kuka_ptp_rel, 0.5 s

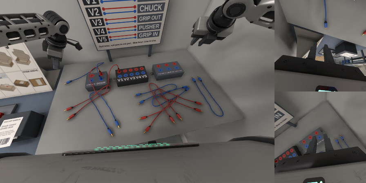R joints 98 64 -91 114 64 -80 -112, 509 -302 228, 55 -15 -82, -26 -97 0, 24. L joints 94 41 -108 72 73 -101 134, 510 396 131, -15 54 -83, -97 -25 1, 23. Torso joints 421. Base. Head -3 57. Camera 109 -4 460, 54 -3 -84, -6 -100 0

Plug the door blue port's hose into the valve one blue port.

R: PTP_REL {A1 0.02, A2 0.05, A3 0.02, A4 0.03, A5 0.03, A6 -0.01, A7 -0.03}
L: PTP_REL {A1 -8.74, A2 -11.11, A3 -2.25, A4 -23.29, A5 4.66, A6 -2.78, A7 9.15}
